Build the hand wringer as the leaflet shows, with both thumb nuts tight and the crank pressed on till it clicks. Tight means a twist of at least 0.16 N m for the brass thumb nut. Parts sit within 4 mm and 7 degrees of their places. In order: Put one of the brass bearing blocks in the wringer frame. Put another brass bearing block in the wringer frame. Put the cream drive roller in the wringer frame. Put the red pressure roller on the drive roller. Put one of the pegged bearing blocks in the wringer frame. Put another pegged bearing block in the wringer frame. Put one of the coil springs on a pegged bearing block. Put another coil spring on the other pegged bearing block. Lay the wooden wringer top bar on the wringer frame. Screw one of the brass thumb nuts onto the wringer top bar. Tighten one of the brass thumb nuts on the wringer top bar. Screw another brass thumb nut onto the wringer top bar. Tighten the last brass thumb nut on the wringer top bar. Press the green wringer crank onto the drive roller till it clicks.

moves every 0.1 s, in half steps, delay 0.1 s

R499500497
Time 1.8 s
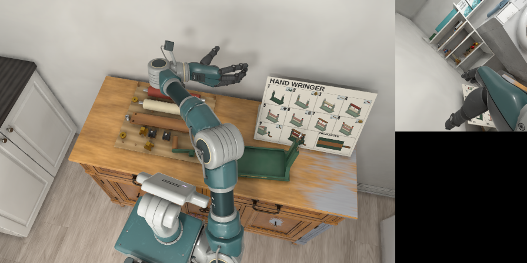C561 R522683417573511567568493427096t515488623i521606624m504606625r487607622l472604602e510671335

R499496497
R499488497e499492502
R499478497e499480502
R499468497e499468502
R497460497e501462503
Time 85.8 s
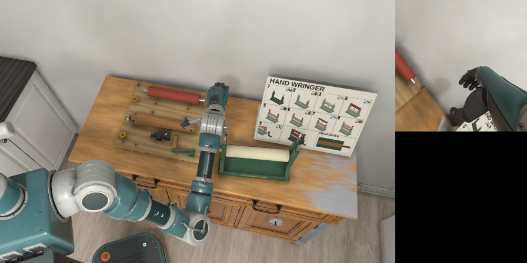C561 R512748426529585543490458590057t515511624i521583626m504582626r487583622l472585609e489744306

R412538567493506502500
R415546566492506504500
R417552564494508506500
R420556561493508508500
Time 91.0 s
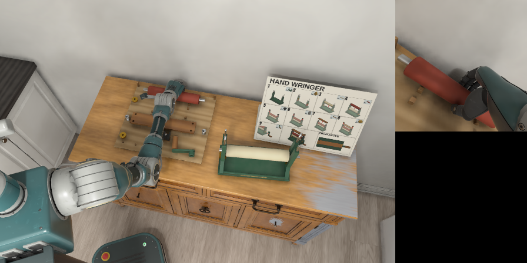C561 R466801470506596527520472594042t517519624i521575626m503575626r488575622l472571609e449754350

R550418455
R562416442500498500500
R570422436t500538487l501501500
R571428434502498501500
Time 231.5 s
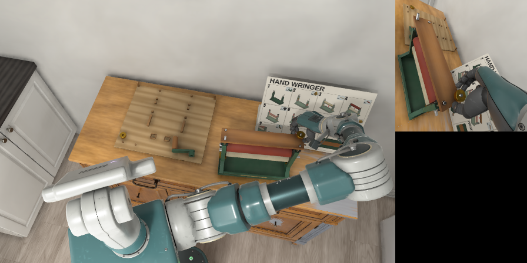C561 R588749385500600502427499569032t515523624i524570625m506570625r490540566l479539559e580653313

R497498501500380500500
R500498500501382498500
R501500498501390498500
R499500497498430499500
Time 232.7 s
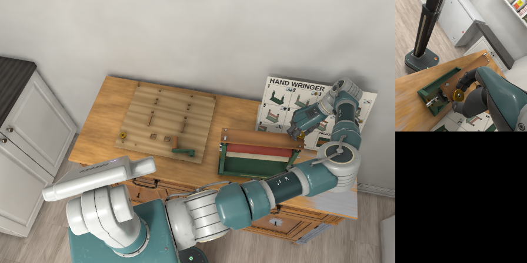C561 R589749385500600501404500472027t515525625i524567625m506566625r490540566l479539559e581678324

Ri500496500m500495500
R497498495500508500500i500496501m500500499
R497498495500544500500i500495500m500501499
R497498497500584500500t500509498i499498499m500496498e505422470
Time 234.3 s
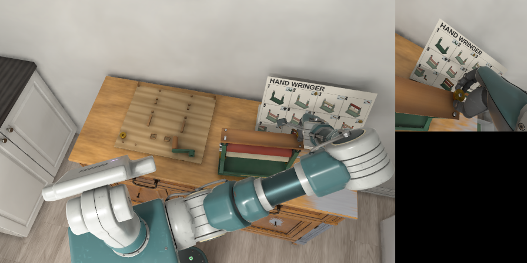C561 R589749386499600501554499584021t515527624i525563625m505563625r490541557l479541552e571635314

R499496496500614500500e477502566
R497496495500614500500
R497496495498614499500t503528490r500502499
R495496494498614499500e511554545
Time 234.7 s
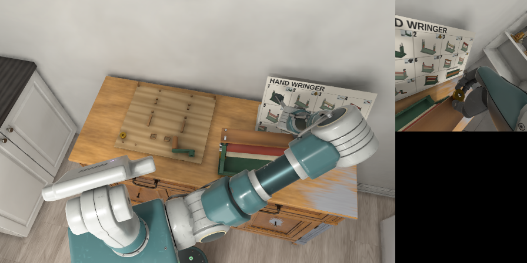C561 R589749386500600502598500521020t516527624i525563625m505562625r490542556l478541551e569638325

R495496494500614500500
R495498494500606500500e514566536
R494496492499570502500
hold
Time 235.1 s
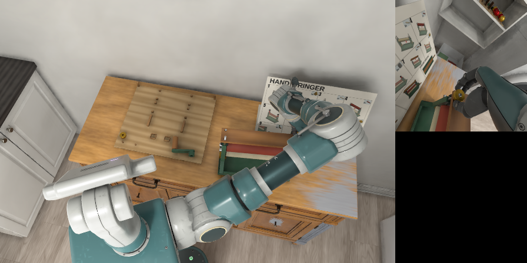C561 R589749386500600501589501455021t513527624i525562625m505563626r490543556l478541551e571649331

R494496492m500483492
hold
hold
R494498494500542500500
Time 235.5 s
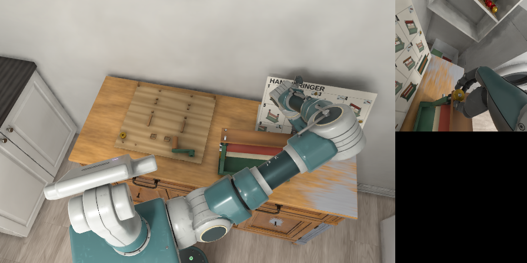C561 R589749386499600501588501453021t513527624i526562625m506563626r490543556l478541551e571649332

R494498494500578500500e504550528
R493498496500568500500e503544524
Rt508528490i496484494m500487493
Rt511527490
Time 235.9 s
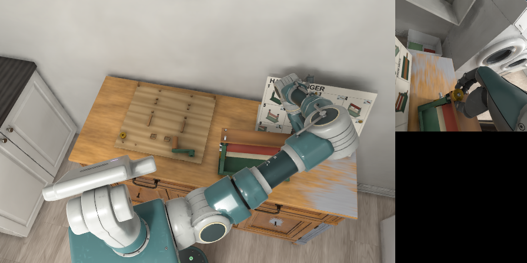C561 R588750385500600501564501423018t510529623i526564625m506560624r490543556l478541551e572656335

Ri495482494
Rt510526491i496482493m499491496
Rt505513496i498490497m499496498
R501496503502498501500t499500500i501499500m500501500
R501496503t499499500i501500500m501502500
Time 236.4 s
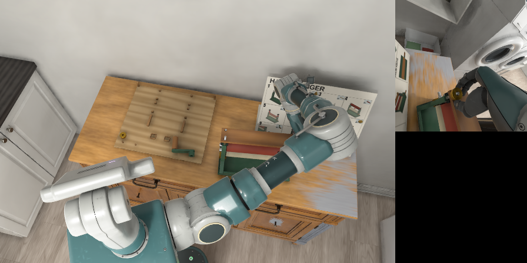C561 R588750385499600501564501423017t512529623i524565626m506557623r490543556l478541551e572656335

Rt500498500i501501500m501502500
R501496503502474501500t500498500i500501500m500502500
R501496503502434501500t501497500i500502499m500502500e500470479
R501496503503400499500t502496500i499504499m500508501r500498504l500500502
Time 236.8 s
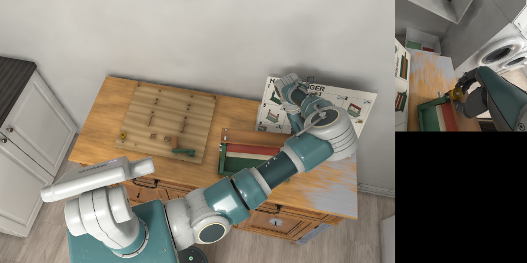C561 R588749385499600501571502429023t511527624i525568626m506561623r490543556l478541551e572653333

R501496503503388499500m500510501r500499503l500499503e492436466
R498498499501386498500t502498501i499502500m500509501r500498507l501498506
R499498497500386500500t502500501i499500500m500505501r500500504l500499503
R495498494500410500500m500500501r500500504
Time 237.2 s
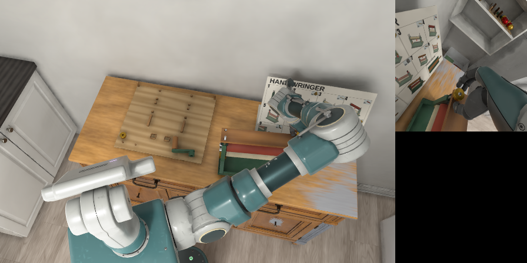C561 R588749386499600501600501497034t513523624i524571625m507572625r490541561l478540555e570641326

R496498492500452500500r500500502l500500502
Ri500499500m500498500r500500502
R499500497500498500500r500500502
Rr500499501l501500502
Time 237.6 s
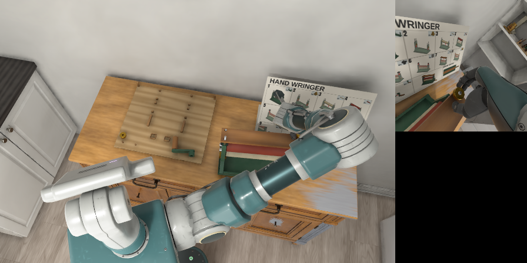C561 R588749386499600501596501527032t515524625i524571625m507571625r490541564l478540557e570638323

Rr500499501
Rr500499501
hold
R501498498
hold
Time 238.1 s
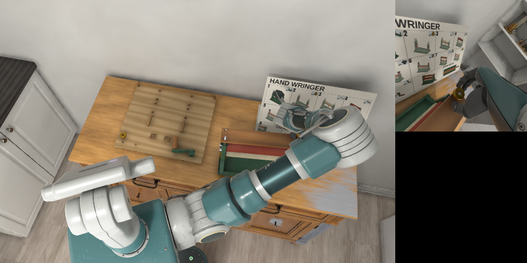C561 R588749386499600501596501528032t515524625i524570625m507571625r490540566l479540559e570638323

R501498498
hold
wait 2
R501498498t500505500i500495500m500495500e496500505
R502498501
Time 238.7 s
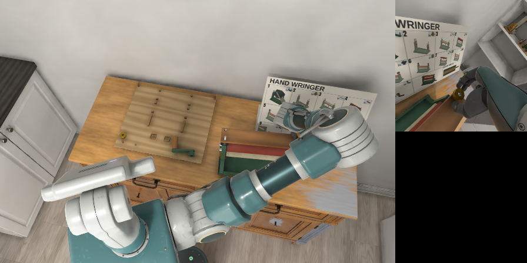C561 R589749386499600501596501528030t515525625i524569625m507570625r490540566l479540559e569638323

Rt500505500i500495500m500495500
R499498497501502498500t501500500i500495500m500495500
R499498497t501502500i500499500m500499500
R499498497500506500500t502515496i499495498m499495498r500500499l500500499
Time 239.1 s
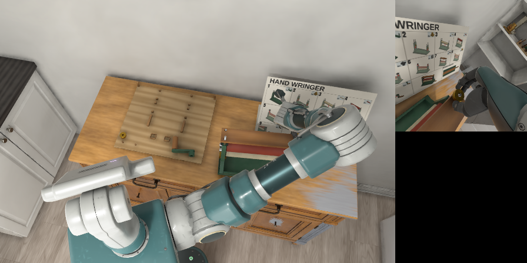C561 R589749386500600501596500527025t515525625i524565626m507565626r490540566l479540559e569638324

R497498497500526500500t503528490i498489496m499490495r500500497l500500497
R499498497500550500500t504536485i497484494m499485493
R499498496500566500500t505533486r500500497
R500498494500566500500t507533487i497484495m500484493r500500497l501501498e509538524
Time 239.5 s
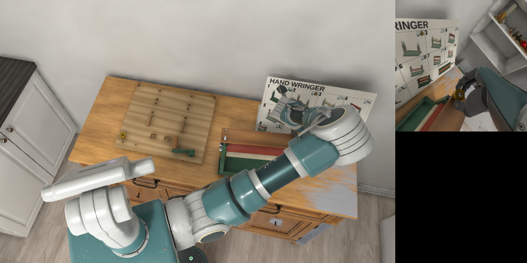C561 R589749387499600501600501499020t509529624i524564625m506565625r490540563l479540556e570642327

R499498491500544500500t511533487m500483493l501501498
R499498491500520500500t514533487r500500497l501501498
Rr500500497l500500498
Rt513533486i497483494m498486494l500500498
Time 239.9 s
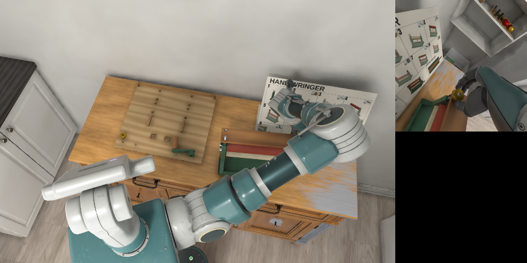C561 R589749386499600501598501479019t510529624i524564625m507563625r490540560l479541554e571645329

Rr500501498l500500498
hold
R500498500500508500500
R498498499500542500500t514533486i497482493m501488494r499501499l500501499
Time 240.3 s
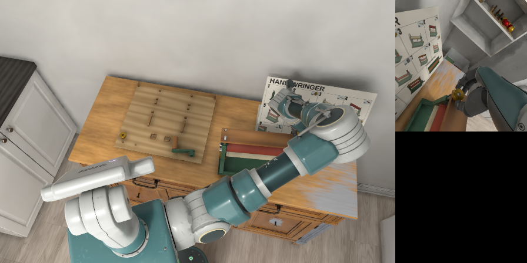C561 R589749386499600501598501478019t510530624i524564625m505562624r490541558l479541552e571645329

R498500499500576500500
R498500499500564500500
R497498497500532500500t517533486r500501499
R497498497
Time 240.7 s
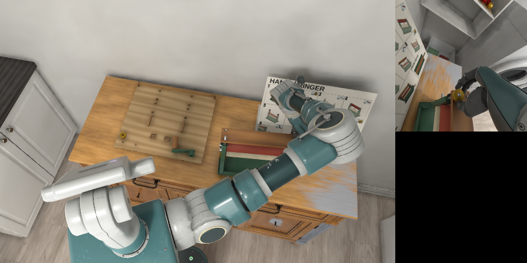C561 R589749385499600500583501445016t508531623i524564625m506560623r490542557l478542551e573653332

hold
R503498505t516532486i496480492m499493497r500501499
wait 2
Rt509517495i499489497m500497499
Rt501500500i501500500m501500500
Rt500499500i501501500m501501500
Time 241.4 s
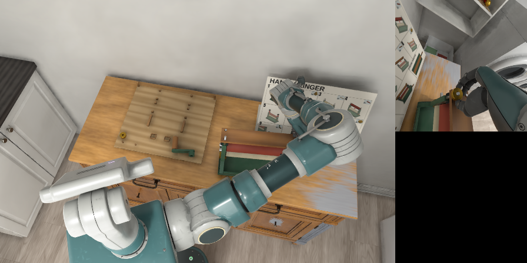C561 R588749385499600500583501444016t509531623i524565625m506559623r490543556l478542551e573653332

R501498504502498501500t501499500i500502500m500501500
R501494504t502499500i500502500m500502500e497496503
R499486502503496499500t502498500i500503500m500502500
R497466501501484498500t505491500i500508500m500510500r500500503l500499503
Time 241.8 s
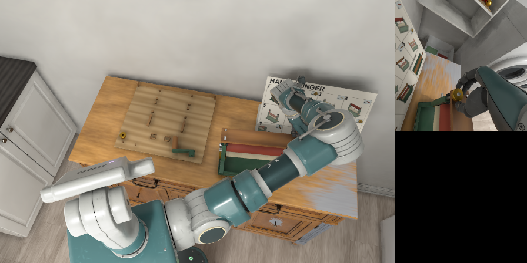C561 R589749385499600501583501445023t508527624i524568625m506562624r490543556l478542551e572652332

R496450499500466500500t506491500i500506500m501512501r500499504
R497458497500432500500t505494500i499503500r500498507l501498506
R498480493500402500500t502499501m500503501r500499504e489436455
R500496494500384500500r500501503l500500503e488440450
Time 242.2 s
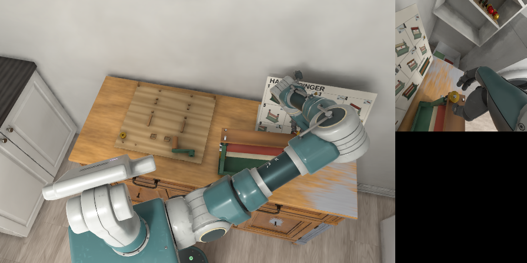C561 R589742386499600501597501475041t514519624i524574625m507574625r490541562l479540556e570640325

R499498497500380500500t500502500r500500502l500500502
R499500497502380501500r500500502l500500502
R497500497502388501500e496472453
R495500494500426500500r500499501
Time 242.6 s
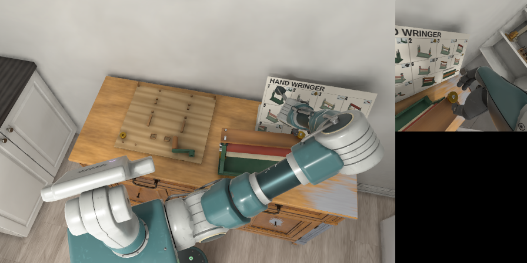C561 R589742386499600501585500553038t515521624i523574625m506573625r490541564l479539559e569631314

R497500497500468500500r500499501
hold
R498500499
Rr500500501
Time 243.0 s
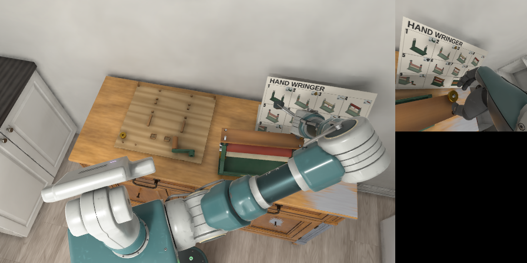C561 R589742386499600501570500571038t515521624i523574625m506573625r490540565l479539559e568630313

R484494504503498499500
R459486512505496497500
R429480520508492494500
R406480526511490493500
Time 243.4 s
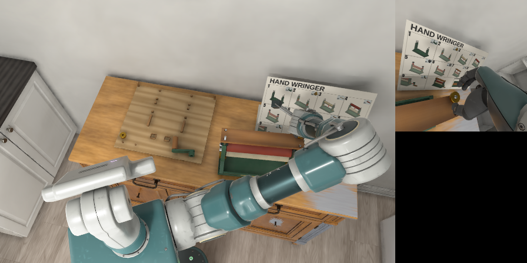C561 R584740387500600503569498573038t515521624i523574625m506573625r490540566l479540559e569631311

R392484530511488491500
R386490530511488491500
R384496529511486491500e519546533
R385502527511484491500
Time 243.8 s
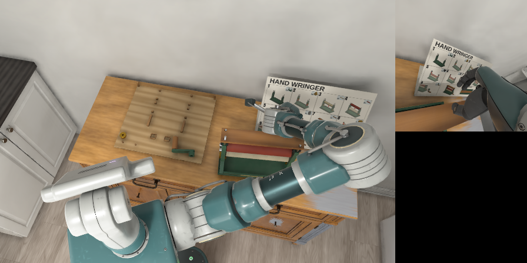C561 R563737394506599511562488577038t515521624i523574625m506573625r490540566l479540559e573638314

R385508527511484491500
R383512527511484491500
R397514523509484492500
R422512516506488494500
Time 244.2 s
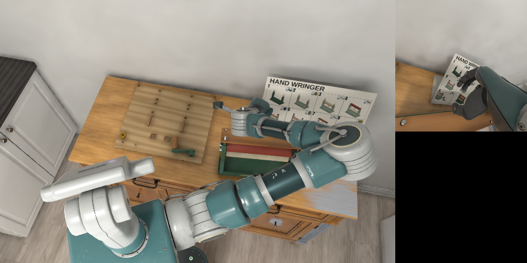C561 R541739400511598519552478582038t515521624i523574625m506573625r490540566l479540559e578660324

R442510511506490495500
R450510507506492495500
R443512508506492495500e485684495
R421520513504488493500e454688513
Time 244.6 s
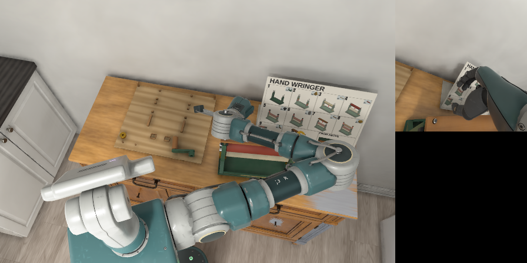C561 R530741402514597522546474585038t515521624i523574625m506573625r490540566l479540559e579694324

R397524521505482489500e427668534
R384532523505480489500e417636544
R385534521505480489500e417600544
R388536518504480489500e422576541
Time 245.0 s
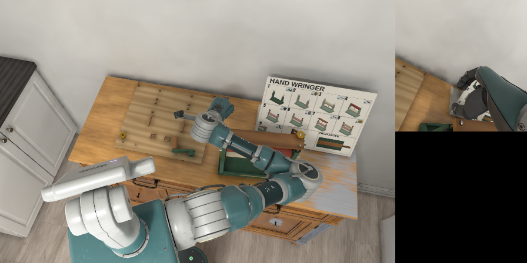C561 R510746407517595527534468588038t515521624i523574625m506573625r490540566l479540559e563723332

R391538514503478490500e424560537
R391540514500478492500e427550534
R391542514500478492500e425542531
R391542514499476491500
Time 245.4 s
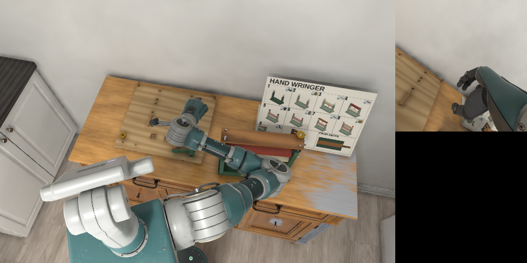C561 R488754411520593531519466592038t515521624i523574625m506573625r490540566l479540559e547734340

R391544513496474492500
R393544513494474494500
R396546512493474496500
R396546512491474495500e434514526
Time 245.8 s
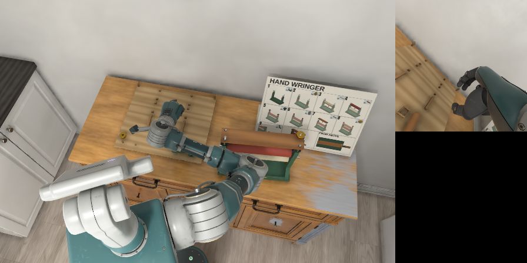C561 R467763414520593531501468595038t515521624i523574625m506573625r490540566l479540559e532740345

R396548510489472496500e435508526
R396546512486472498500e434504524
R396548510485470502500e435502520
R396548510482468503500e435500520
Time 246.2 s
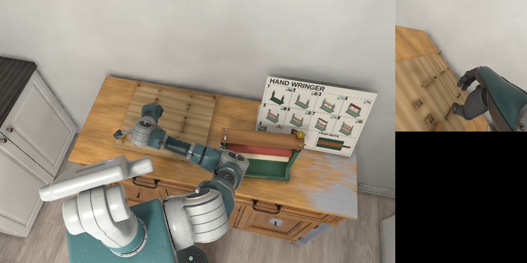C561 R446773417517595526482477596038t515521624i523574625m506573625r490540566l479540559e518741350

R399552509480468504500e437498520
R401550509479468506500e437494520
R405550508479468508500e438490518
R414548507477468512500e441488515
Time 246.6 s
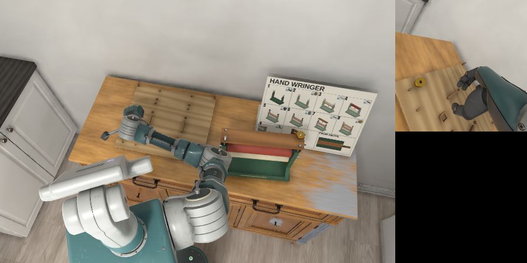C561 R426783419510598516461489592038t515521624i523574625m506573625r490540566l479540559e505740354

R425548506477472512500e446486513
R444548504481476513500e457488510
R464546501486482510500e474486511
R485528500
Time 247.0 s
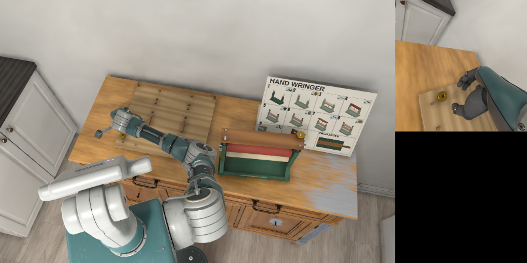C561 R411793420502600503445498584038t515521624i523574625m506573625r490540566l479540559e496737356

hold
R501498498499500502500
hold
hold
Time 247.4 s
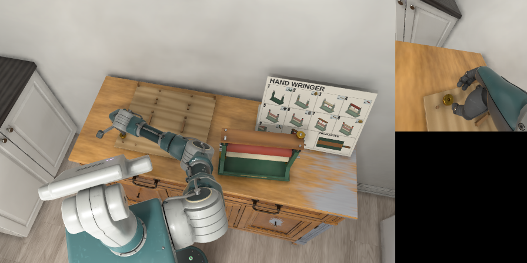C561 R410795420500600501443499582038t515521624i523574625m506573625r490540566l479540559e496737356

hold
hold
R499514491
R498528487
R498542487
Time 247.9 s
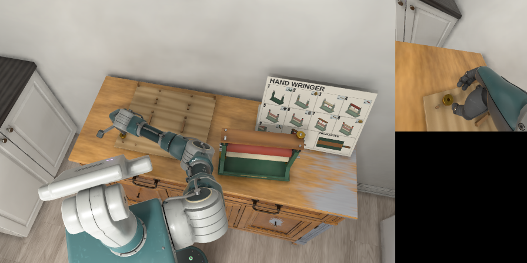C561 R410797420499600501443499582038t515521624i523574625m506573625r490540566l479540559e495738356

R498544493
R499542496
R499530496
R501514498500500500500
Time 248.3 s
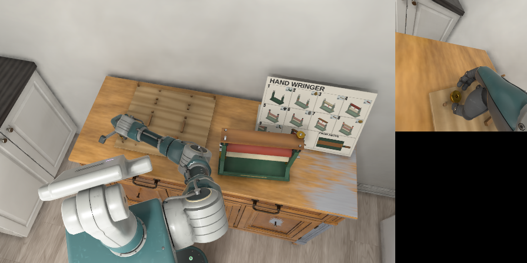C561 R410805419499600501443499582038t515521624i523574625m506573625r490540566l479540559e493740354

R501504498
hold
hold
Rt500502500i500497500m500498500
Rt500504500i500495500m500496500
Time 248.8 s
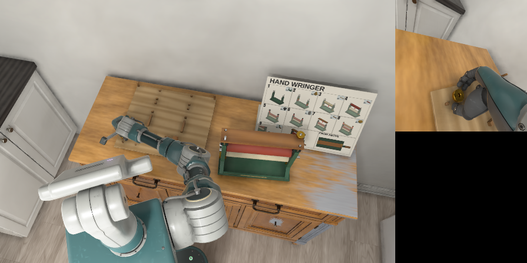C561 R410807419499600501443499582037t515521624i523573625m506573625r490540566l479540559e493740353

Ri500495500m500496500
Rt500504500i500495500m500496500
Ri500495500m500496500
Rt500503500i500495500m500496500
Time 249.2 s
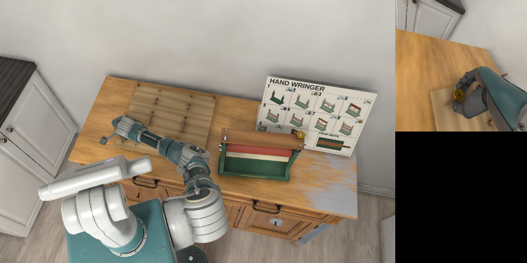C561 R410807419499600501443499582027t515525624i523567626m506568625r490540566l479540559e493740353

Rt500499500i500499500m500496500
Rm500496500
Rm500496500
Rt501504499i500497499m500500499
